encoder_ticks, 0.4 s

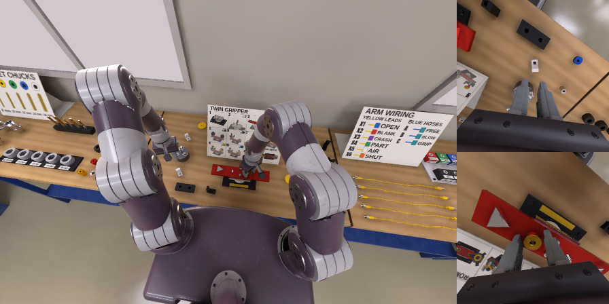R joints -24 37 32 95 0 16 -19, 393 -38 90, 0 0 -100, -68 73 0, 40. L joints 24 25 21 112 0 22 -4, 371 329 182, 0 0 -100, -36 93 0, 19. Torso joints 841. Base. Head 8 57. Camera 12 12 854, 53 8 -84, 14 -99 0
1772,2472,2409,3131,2050,2226,1836,40,2325,2331,2287,3323,2052,2299,2007,19,841,0,0,2048,2143,2699

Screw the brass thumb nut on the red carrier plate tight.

1772,2471,2411,3128,2049,2231,1223,40,2325,2331,2287,3323,2052,2299,2007,19,841,0,0,2048,2143,2699
